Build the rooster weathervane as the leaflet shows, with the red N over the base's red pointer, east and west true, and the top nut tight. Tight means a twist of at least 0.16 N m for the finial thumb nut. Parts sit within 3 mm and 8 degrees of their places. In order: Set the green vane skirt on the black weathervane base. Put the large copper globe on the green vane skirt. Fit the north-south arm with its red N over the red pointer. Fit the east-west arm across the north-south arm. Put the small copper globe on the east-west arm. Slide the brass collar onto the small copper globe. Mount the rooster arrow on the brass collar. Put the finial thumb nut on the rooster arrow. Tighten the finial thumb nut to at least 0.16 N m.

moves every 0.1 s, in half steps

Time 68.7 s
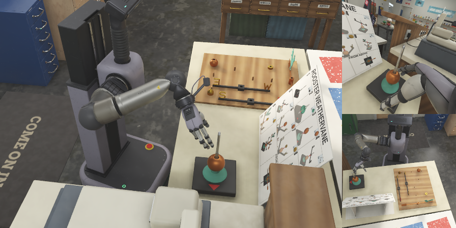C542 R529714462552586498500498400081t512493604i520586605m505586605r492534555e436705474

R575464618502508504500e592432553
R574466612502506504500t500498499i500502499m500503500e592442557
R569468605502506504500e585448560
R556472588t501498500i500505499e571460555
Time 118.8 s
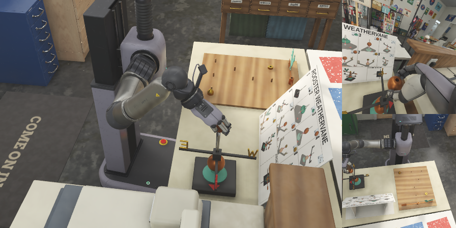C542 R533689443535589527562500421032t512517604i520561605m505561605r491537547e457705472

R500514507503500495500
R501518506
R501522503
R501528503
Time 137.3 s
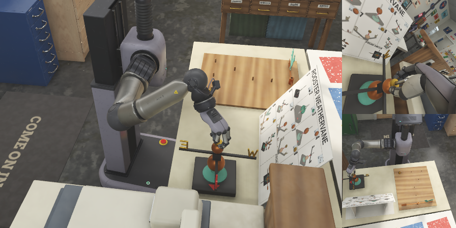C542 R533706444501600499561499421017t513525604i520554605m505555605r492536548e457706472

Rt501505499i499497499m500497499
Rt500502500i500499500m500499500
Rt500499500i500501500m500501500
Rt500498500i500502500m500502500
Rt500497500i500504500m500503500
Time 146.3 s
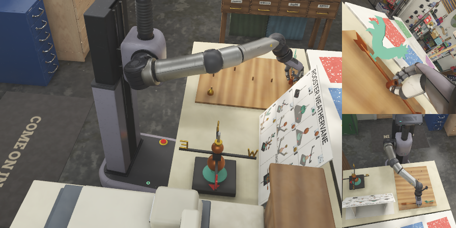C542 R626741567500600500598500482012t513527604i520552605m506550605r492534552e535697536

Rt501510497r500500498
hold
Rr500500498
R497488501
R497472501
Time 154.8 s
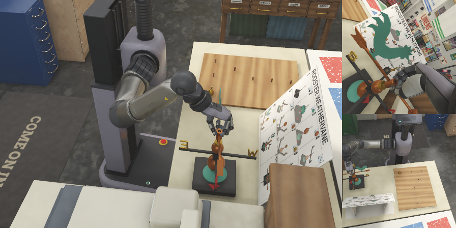C542 R533695443505599487600494495009t513528604i520552605m505548605r492536547e459703472

R501512503
R499512502
R499512502
R501510503
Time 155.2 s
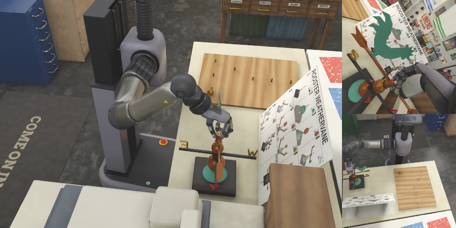C542 R533698443505599487600495496009t513528604i520552605m505548605r492536547e458704472

R501506503
Rt503512496i498489496m500498499
hold
hold
Rt502507498i498494498m500499500
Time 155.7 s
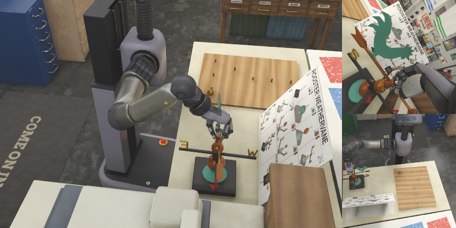C542 R533699443505599487600495496009t513528604i521552605m505548605r492536547e458705472

Rt500501500i500499500m500499500
Rt500499500i500501500m500501500
Rt500498500i500502500m500503500
Rt500497500i500504500m500504500
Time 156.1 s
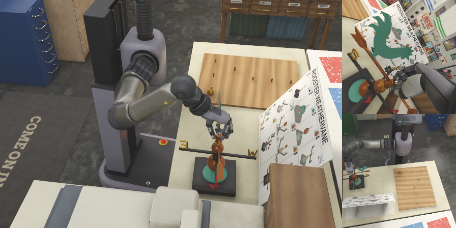C542 R533699443505599487600494496013t513526605i521554606m505549605r492536547e458705472

Rt500494500i500506500m500509500r500499501
Rt500490500i500509500m500514500r500499504
Rt500492500i499506500m500510500r500499504
Rr500499505
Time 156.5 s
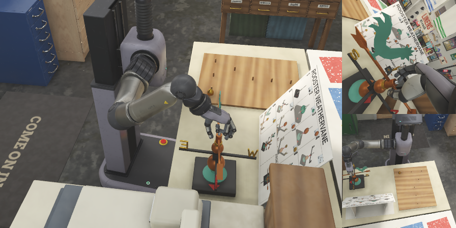C542 R533699443505599487600494496033t513517605i520562606m505562605r492535551e458705472

Rr500499504
Rr500499504
hold
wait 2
R500492500
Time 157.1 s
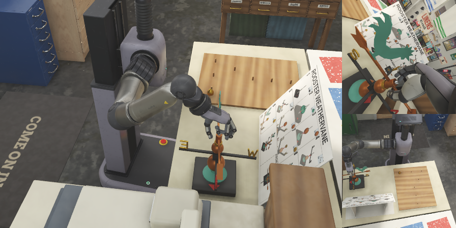C542 R533699443505599487600494496034t513516605i520563606m505563605r492534555e458705472

R499476494
R500456486
R500432478
R500416471
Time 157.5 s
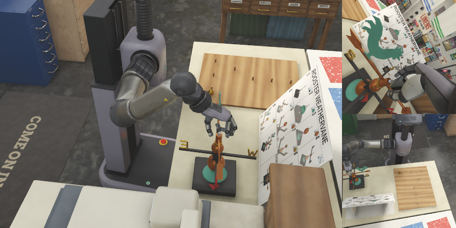C542 R533693441505599488600495495034t513516605i520563606m505563605r492534555e461701472

R500406468497500501500e558426517
R498404474497502501500t500497500i500503500m500503500
R498406496499506502500
R500414529502514501500t500494500i500506500m500506500
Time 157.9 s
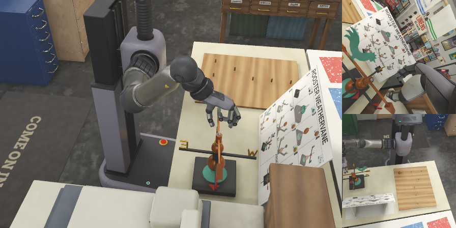C542 R533680436505599487600495495036t512515605i520564606m505564605r492534555e470688476

R501430573503524502500t500493500i500507500m500507500
R501450609503532502500i500505500m500505500
R501464631505538503500t500490500i500509500m500509500
R502474641506540502500t500495500i500505500m500505500
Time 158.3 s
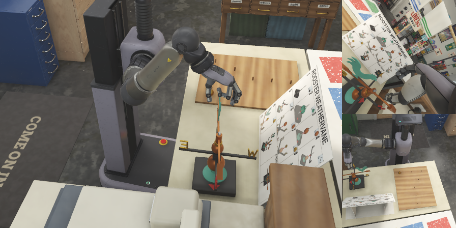C542 R533668451501599489598496479052t512507605i520572606m506572605r492534555e469684478

R502482644506540502500t500489500i500511500m500511500e496494502
R504492645506538502500t500495500i500505500m500505500
R505506643507536500500t500490499i500510499m500510500
R504522640507536500500i500506499
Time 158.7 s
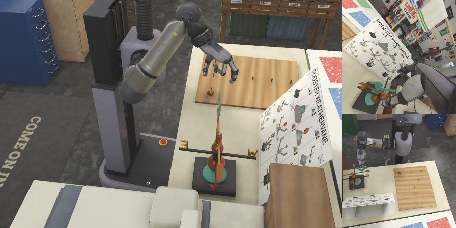C542 R533666475498600492590498457071t512498605i520582606m506581605r492534555e469682478

R505538639507534500500t500492499i500507499m500508500
R505554631504532501500i500504499
R508568624506528499500
R507580618504526498500
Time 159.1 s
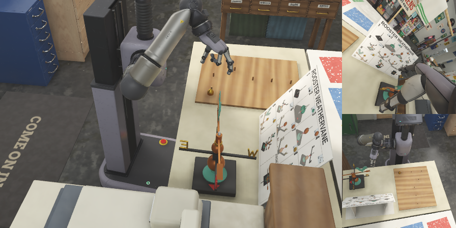C542 R534674497498600494581498441081t512490603i520588605m506589605r492534555e470680480

R508586614504524498500
R507592611504524498500
R508592609504524498500
R508594609504524498500e545472526
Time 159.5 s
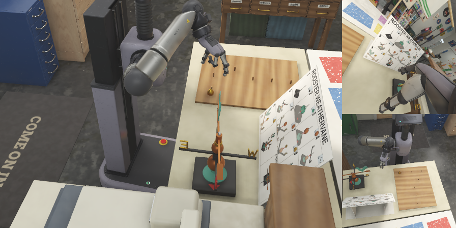C542 R535689515499600496572498430081t512490603i520587605m506589605r492534555e473677482

R508594609504524498500e550462536
R508594609504522498500e551450549
R508592609504522498500
R508594607504524498500
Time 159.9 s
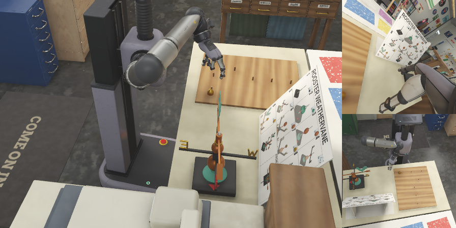C542 R537705534500600498562498421081t512490603i520587605m506589605r492534555e482669489

R507598604504524498500
R507602589503520499500
R505604564503514499500e573490559
R501598537e562506537
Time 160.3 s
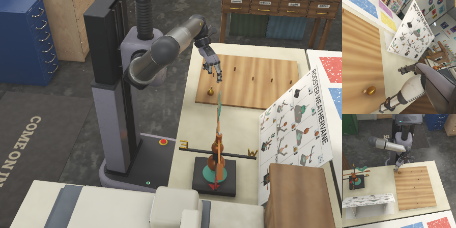C542 R538722549500600499552499415081t512490603i520587605m506589605r492534555e495663502

R502582516e545514519
R500558507e528512509
R501532503e515508503
hold
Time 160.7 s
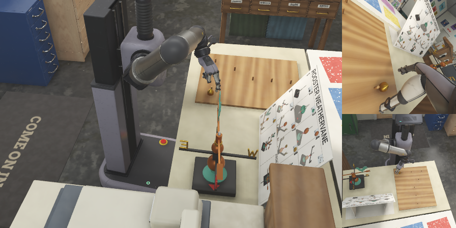C542 R538733551500600500551500414081t512490603i520587605m506589605r492534555e501665505

hold
hold
hold
hold
hold
hold
R499500502
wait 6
Ri499503499m499495500
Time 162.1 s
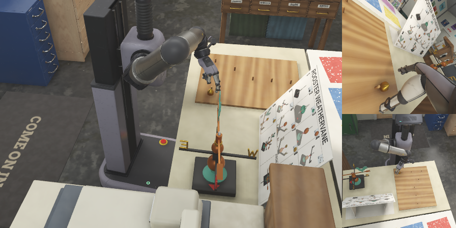C542 R538734551500600500551500414081t512490603i520587605m506589605r492534555e502665505

Ri496503499m498478496
Ri494502499m499453477
Ri494501499m500455462
Rm503472466
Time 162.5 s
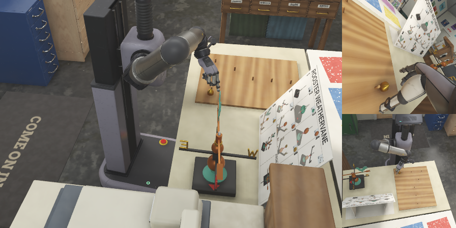C542 R538734551500600500551500414062t512490603i514588604m505540577r492534555e502665505

hold
Rm500498494
Rm500499495
hold
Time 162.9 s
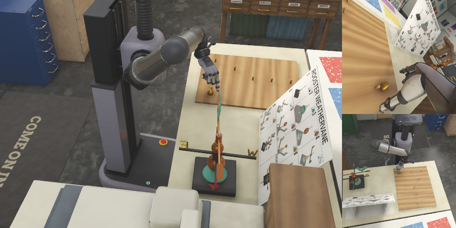C542 R538734551500600500551500414059t512490603i513587604m505537564r492534555e502665505

Rm500500497
hold
Rt500503501i500498501
R502508501t500514501i500490501
R503522499t500516501i500488501
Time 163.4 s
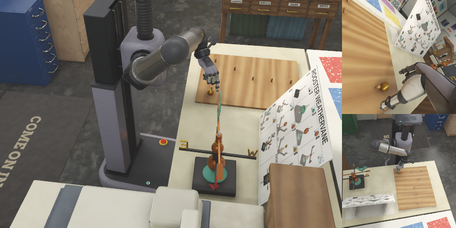C542 R538734551500600500551500414054t512494604i513584605m505537563r492534555e502665505

R503538499i500489500
R502548501t500510500i500490500
R502548501t500506500i500491500
R501542503t500506500i500496500e524514507
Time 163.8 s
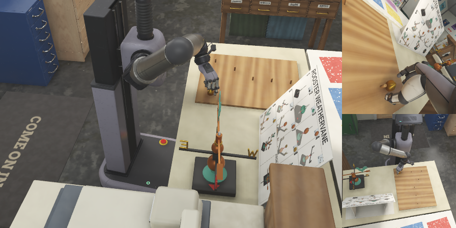C542 R539742551500600500551500414030t512510605i513568606m505537563r492534555e505666506

R499528502i500496500
Rt500501500
Rt500504499i500493499m500500498r500500499
Rt500503500i500498500m500500499r500500501
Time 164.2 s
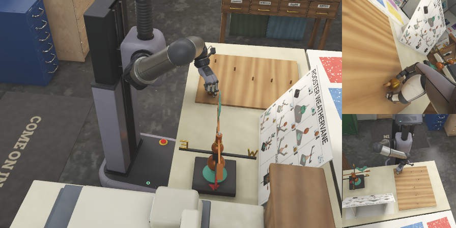C542 R538745551500600500551500414024t512513604i513563605m505537562r492534555e507668507

Rt500504500i500495500m500500501
Rt500504500i500495500m500500501r500500501
Rt500504500
Rt500504500i500494500
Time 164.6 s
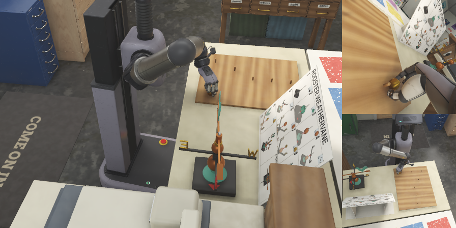C542 R538745551500600500551500414018t513517604i513559605m505536562r492534556e507668507

Rt500504500i500495500
Rt500504500i500495500
Rt500504500i500494500
Rt500502500i500499500
Rt500504499i500495498m500500499r500500499
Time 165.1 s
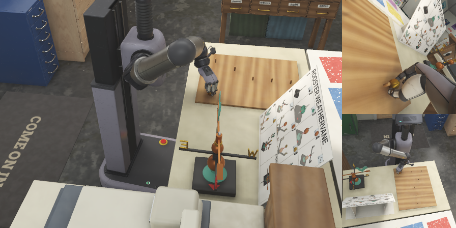C542 R539745551500600500551500414013t513521605i513555606m505537562r492534556e507668507

Rt500508498i501491497m500500497r500500497
hold
Rt500509498m500500497
Rt501508498m500500497r500500498
Rr500500498
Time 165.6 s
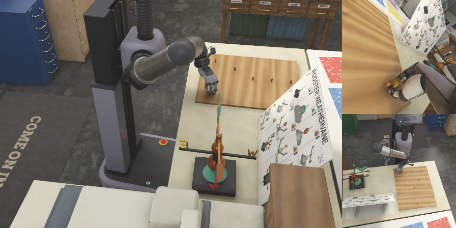C542 R539745551500600500551500414011t512521604i513554605m505537559r492534553e507668507

R502494501m500500497r500500498
R502478501
R500460500m500500497r500500498
R498440499
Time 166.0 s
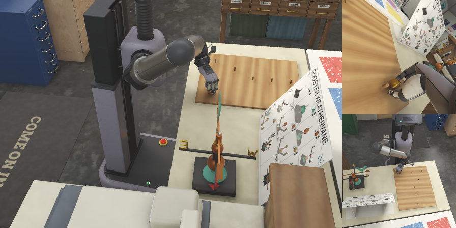C542 R539742551500600500551500414011t513521604i513554605m505537556r492534551e506667506

R494430491500498500500e457488474
R486424471500492500500m500501499r500501498e440498453
R476424450500484500500e419512426
R465422426500476500500e392530406
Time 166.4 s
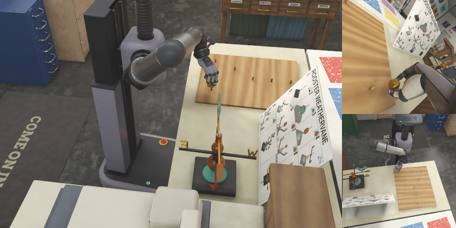C542 R537730547500600500554500416012t513521604i513554605m505538554r492534548e496666499

R457418410500470500500e377554396
R453416401499468502500r500501499
R454416397497466501500
R455420395497466501500
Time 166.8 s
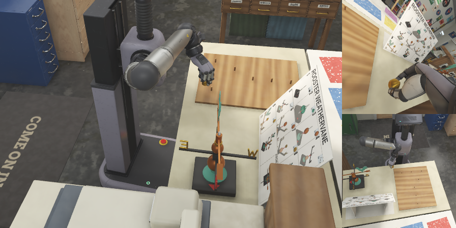C542 R530716531500600500568500427012t513521604i513554605m505538554r492535547e475676482

R457424392498468499500
R458430387500468500500
R461436382499470502500
R466444376499470502500
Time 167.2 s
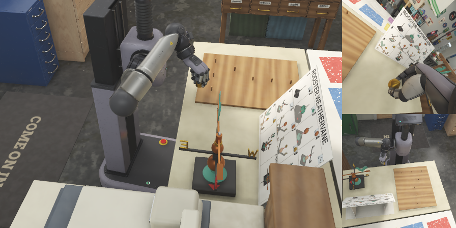C542 R523704512501600501581500441012t513521604i513554605m505538554r492536547e459695474

R471450372497472501500
R473458368497472501500
R474466367497474501500
R478470365497474501500
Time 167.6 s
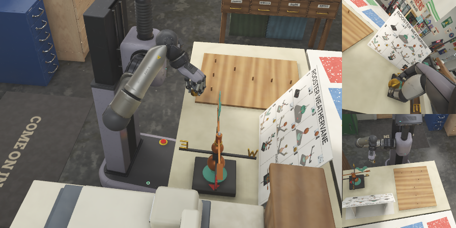C542 R518697490500600501589500455012t513521604i513554605m505538554r492536547e453708472

R478472365497474501500
R481470364497474501500
R481470364497474501500
R483470363497474501500
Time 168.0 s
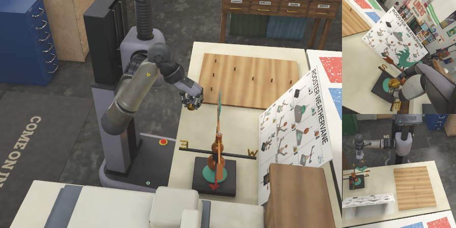C542 R514692467500600500595500469012t513521604i513554605m505538554r492536547e452711472

R496474370497474501500
R531480386497476501500e533450498
R568488413497478501500
R600498449497480501500
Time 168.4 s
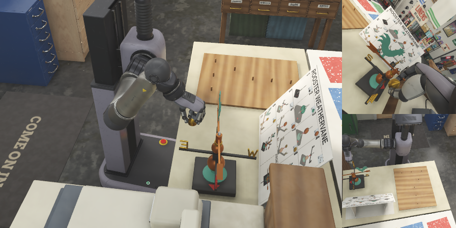C542 R516689447500600500599500483012t513521604i513554605m505538554r492536547e456704472

R611504476498484499500
R593506495
R568504503498496499500t499508499
R538500504
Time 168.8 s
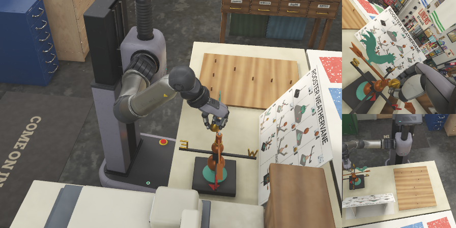C542 R531690444500600500600500490012t513521604i513554605m505538554r492536547e464698473

R519498503
hold
hold
hold
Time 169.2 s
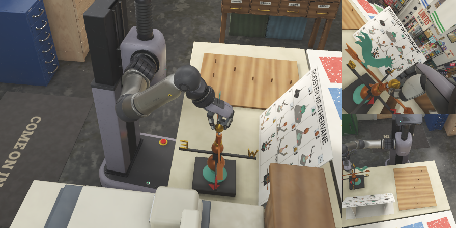C542 R533690444500600500600500490012t511521605i513554605m505538554r492536547e465697473

hold
Rt502508498
hold
hold
R501500503
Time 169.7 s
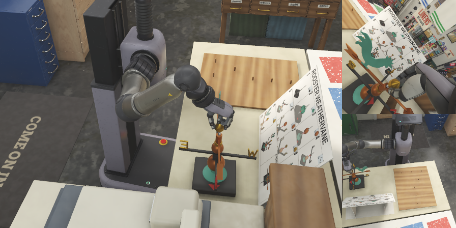C542 R533690444500600500600500490012t512522604i513554605m505538554r492536547e465697473

R501504503
R503508502502498501500
R503510502
R503510502
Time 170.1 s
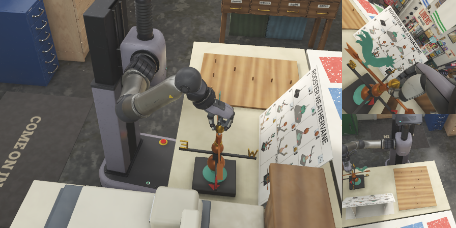C542 R534692444500600500600500491012t512522604i513554605m505538554r492536547e465697473

R502510501502500501500
R501508503
R501508503
R501506503
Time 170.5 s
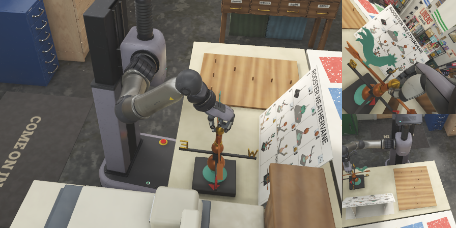C542 R534693444500600501600500491012t512522604i513554605m505538554r492536547e464698473

R499508502
R499506502
R501508503
R501504503
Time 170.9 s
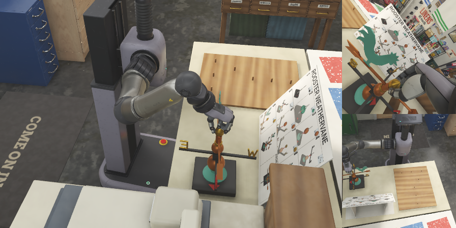C542 R534694444500600501600500491012t512521604i513554605m505538554r492536547e464699472

hold
R502498501
hold
hold
R501498503
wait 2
Rt501504499i501497499m500500501r500500501
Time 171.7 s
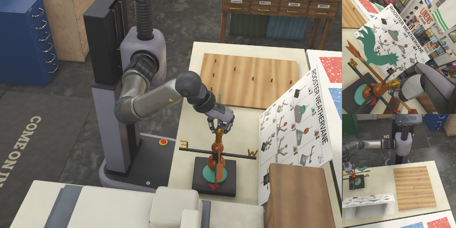C542 R534694444500600501600500491012t512521604i513554605m505538554r492536547e464699472

Rt500496500i500504500m500500502r500500502
Rt498495500i501505500r500499502
Rt493497500i506503500m500500502r500499502
Rt488502500i511498500m500500502
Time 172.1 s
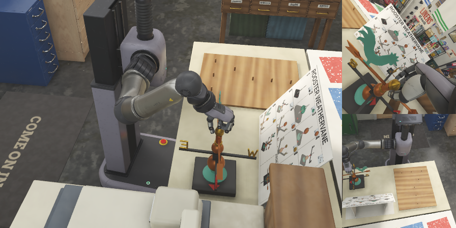C542 R534694444500600501600500491018t508517604i516558605m505538556r492535549e464699472

Rt486506500i513494500m500500502r500500502
Rt491508500i509493500m500500502
Rt498509500i502492499
Rt505510499i496491498
